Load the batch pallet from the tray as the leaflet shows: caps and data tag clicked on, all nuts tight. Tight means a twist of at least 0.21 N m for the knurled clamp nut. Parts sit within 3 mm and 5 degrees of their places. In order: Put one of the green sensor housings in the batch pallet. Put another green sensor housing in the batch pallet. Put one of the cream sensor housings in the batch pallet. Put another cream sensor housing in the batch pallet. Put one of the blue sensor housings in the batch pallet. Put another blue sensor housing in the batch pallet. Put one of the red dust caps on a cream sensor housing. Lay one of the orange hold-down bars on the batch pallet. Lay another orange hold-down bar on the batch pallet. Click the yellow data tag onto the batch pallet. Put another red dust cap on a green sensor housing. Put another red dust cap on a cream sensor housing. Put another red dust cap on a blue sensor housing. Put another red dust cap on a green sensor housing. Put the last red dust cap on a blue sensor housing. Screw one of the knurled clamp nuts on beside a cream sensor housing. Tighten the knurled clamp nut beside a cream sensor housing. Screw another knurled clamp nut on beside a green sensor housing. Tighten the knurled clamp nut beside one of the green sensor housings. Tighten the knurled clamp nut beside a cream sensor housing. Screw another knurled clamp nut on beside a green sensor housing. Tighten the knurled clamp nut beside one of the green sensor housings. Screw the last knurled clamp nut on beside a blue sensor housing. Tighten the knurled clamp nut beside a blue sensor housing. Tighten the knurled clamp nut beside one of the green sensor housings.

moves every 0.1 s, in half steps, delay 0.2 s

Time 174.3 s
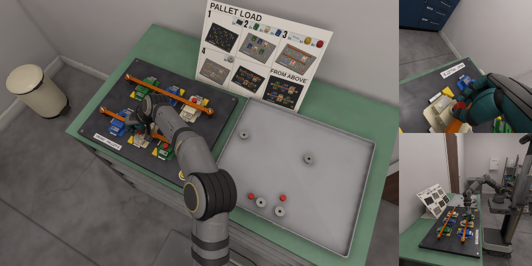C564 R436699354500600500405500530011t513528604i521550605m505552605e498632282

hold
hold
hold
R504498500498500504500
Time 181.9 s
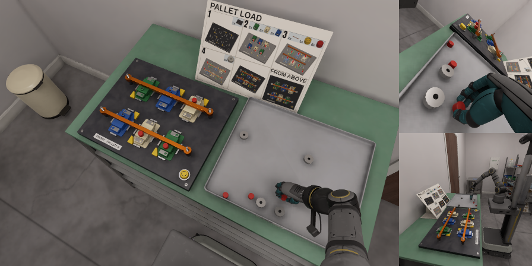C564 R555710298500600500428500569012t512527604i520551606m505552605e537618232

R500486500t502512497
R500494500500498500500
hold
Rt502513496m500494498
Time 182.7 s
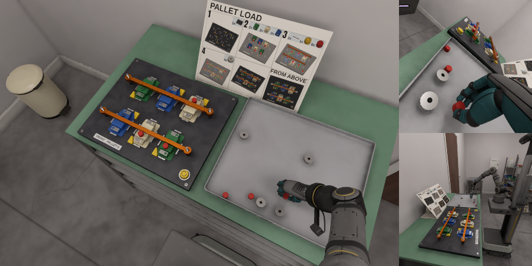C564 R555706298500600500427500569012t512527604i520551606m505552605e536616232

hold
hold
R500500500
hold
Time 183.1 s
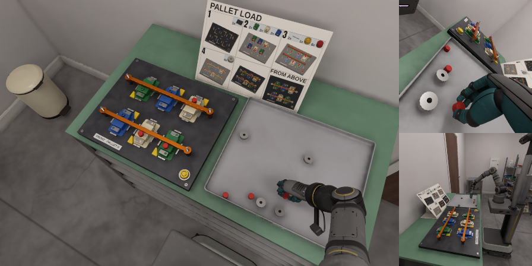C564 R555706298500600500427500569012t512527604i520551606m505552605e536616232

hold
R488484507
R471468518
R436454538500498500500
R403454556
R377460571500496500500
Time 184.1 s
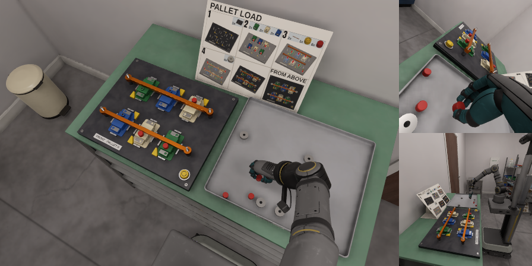C564 R529695314501600500425501567012t512527604i520551606m505552605e523609237

R369478580501496502500
R379482571
R396486561503496501500
R424492545
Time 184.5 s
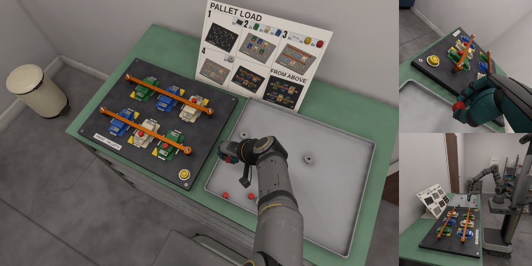C564 R506692327501600500424501565012t512527604i520551606m505552605e519609245

R452496528
R476498515
hold
Ri499493498m499494497
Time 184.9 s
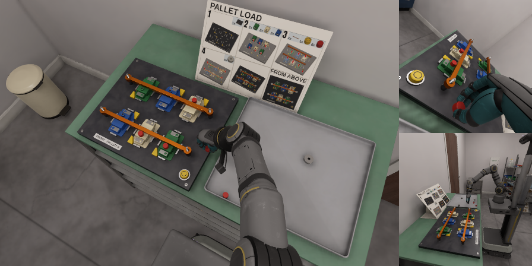C564 R495691334501600500423500564012t512527604i520551606m505552605e518610249

hold
hold
hold
hold
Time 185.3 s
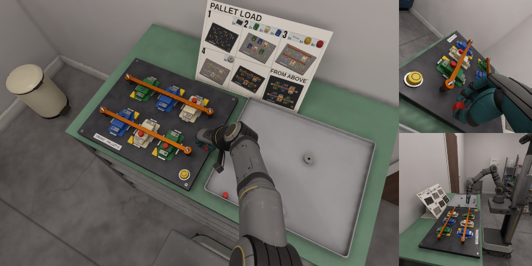C564 R495691334501600501423500564011t513527604i520551606m504551605e518610249

R503498501
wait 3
R502500499
B500505500
B500515500
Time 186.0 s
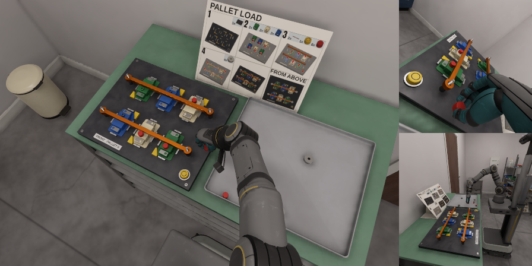C564 R495691334501600501423500564011t513527604i520551606m504551605e518610249

B500527500
B500538500
B500548500
B500557500
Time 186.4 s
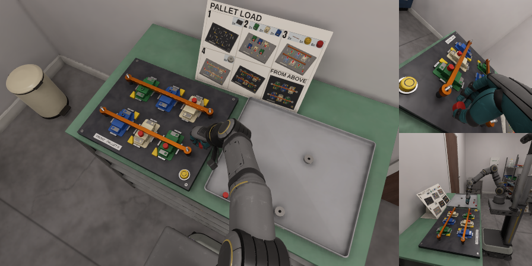C564 R487691338500600501423500564011t513527604i520551606m504551605e510610253

Rt500513496 B500564500
B500568500
B500571500
B500573500
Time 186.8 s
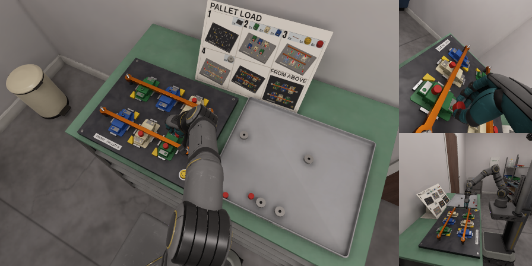C564 R465691350501600501423500564011t512527604i520550606m504551605e488610265

B500572500
B500569500
B500564500
B500557500
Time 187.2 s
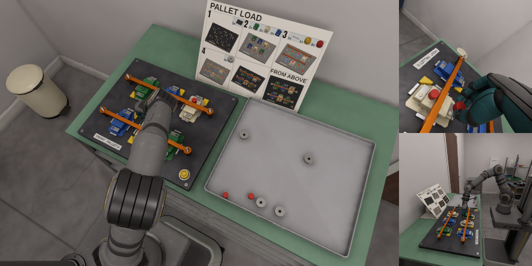C564 R440691364501600501423500564011t512527604i520550606m504551605e463610279

B500549500
B500539500
B500529500
B500517500
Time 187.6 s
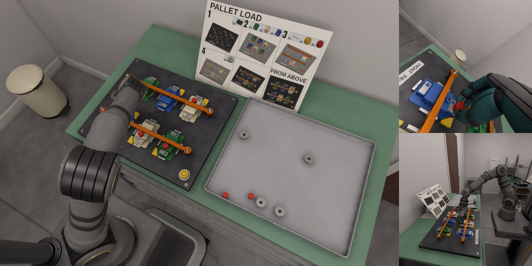C564 R422691373501600501423500564011t512527604i520550606m504551605e445610288

hold
hold
hold
hold
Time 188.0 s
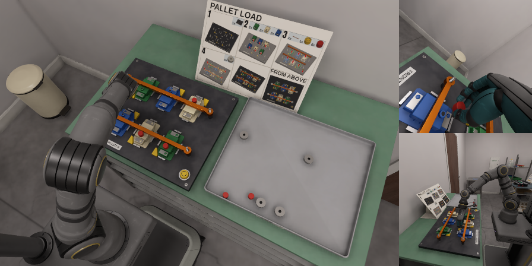C564 R418691375501600501423500564011t512527604i520550606m504551605e441610290

R495518503
R492536503
R492546503
R497540502
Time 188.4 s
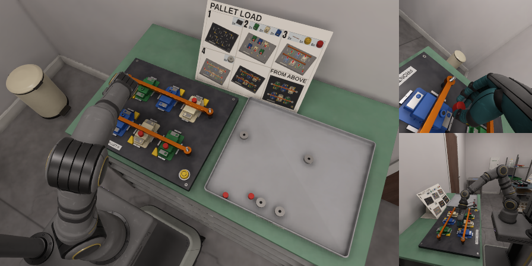C564 R417693375501600501423500564011t512527604i520550606m504551605e442611292

R498524501
hold
hold
R502500499
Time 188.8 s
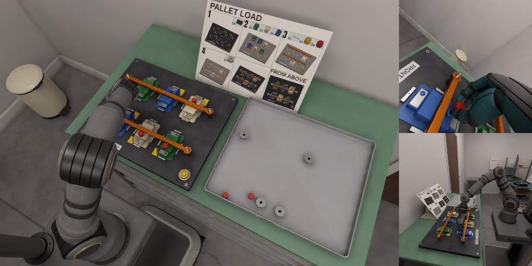C564 R417699376501600501423500564011t512527604i520550606m504551605e444613294

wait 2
R506500494
R508502490
R508502490
hold
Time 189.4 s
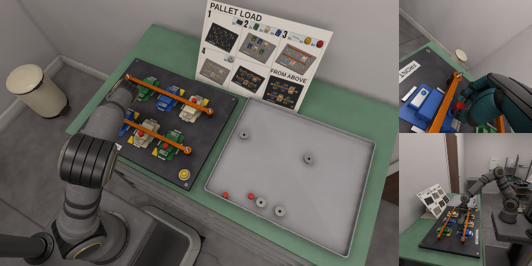C564 R417699375501600501423500564011t512527604i520550606m504551605e444612293

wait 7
R502502499
R502508499
R502514499
R500518500
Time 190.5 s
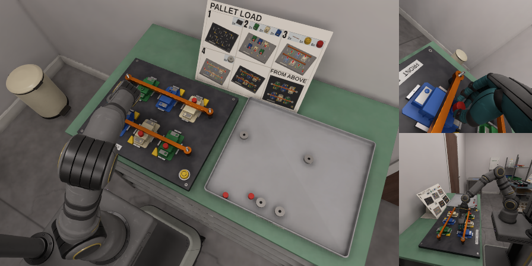C564 R418699374501600501423500564011t512527604i520550606m504551605e444612293

R500516500
R500516500
hold
R502504499
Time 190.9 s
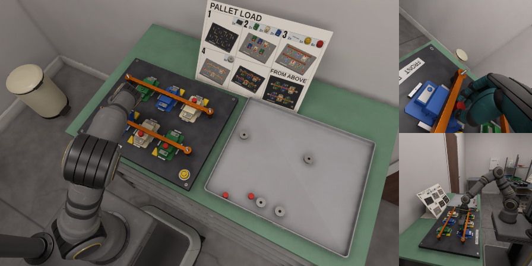C564 R418702374501600501423500564011t512527604i520550606m504551605e445614294

R502498499
R502494499
R500494500
R500494500
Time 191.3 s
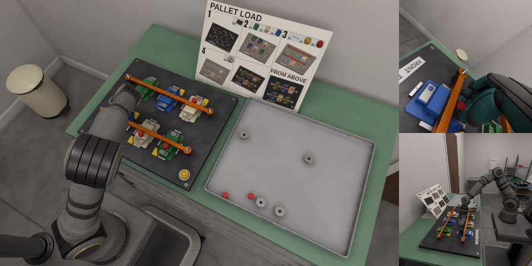C564 R418702374501600501423500564011t512527604i520550606m504551605e445614294

hold
Rt502513495i498493497m501495498
hold
hold
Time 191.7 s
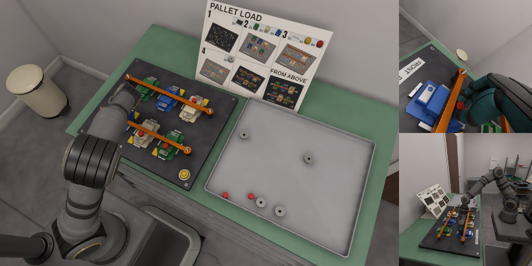C564 R418702374501600501423500564012t512527604i520551605m505552605e445613294

R502500499
R502502499t501510497i499494498m500496498
R502504499t500503499i500498499m500499499
R502500499t500499500i500501500m500501500
R502482499t500499500i500501500m500501500
R510464496t500498500i500502500m500502500
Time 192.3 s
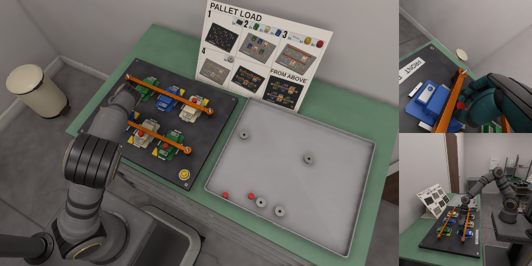C564 R418702374501600501423500564013t512526604i520551605m505552605e445614294

R542456483t500498500i500502500m500502500
R577458465t500497500i500505500m500503500
R614468445498498501500
R631474430t501498500m500502500
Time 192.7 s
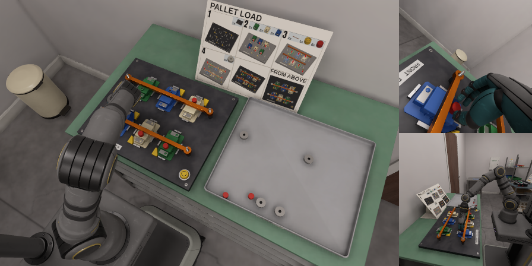C564 R421697373501600501423500564018t512524604i520554605m506555605e444611289

R639482417t501498500i500502500m500502500
R641488412
R638492408499498498500
R637492407
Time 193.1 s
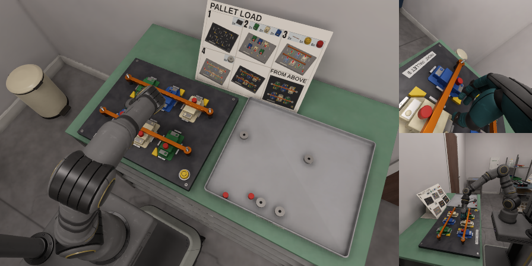C564 R443692361500600501423500563023t513521604i520558605m506558605e445609280

R635494403
R636496400
R633500395498498501500
R629502393
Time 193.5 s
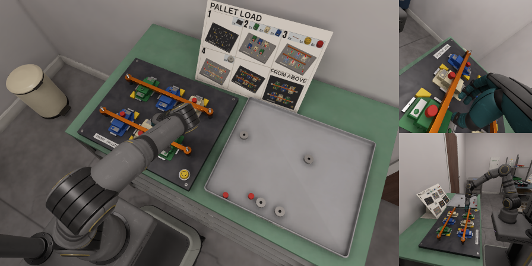C564 R466691344501600501422500563024t513521604i520558605m506558605e449609273

R624506389
R622512386
R615522383499498498500
R606534384
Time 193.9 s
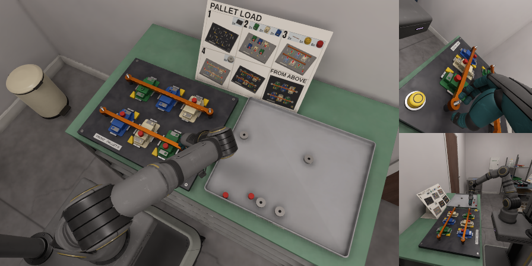C564 R488691326500600501422499562024t513521604i520558605m506558605e456614267

R587550398
R565562419
R539560449
R520548476
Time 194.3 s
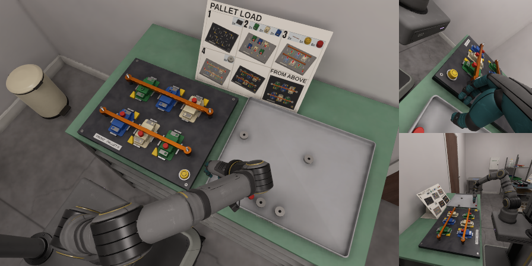C564 R506698307500600501421500562024t513521604i520558605m506558605e464622261

R507528493
hold
hold
R498500501
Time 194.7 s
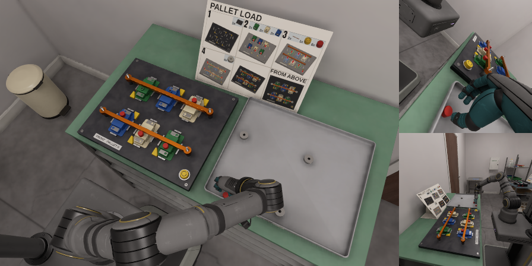C564 R509705302501600501421500561024t513521604i520558605m506558605e467625260

hold
R500502500
R500516500
R502532499498498501500
R502540499
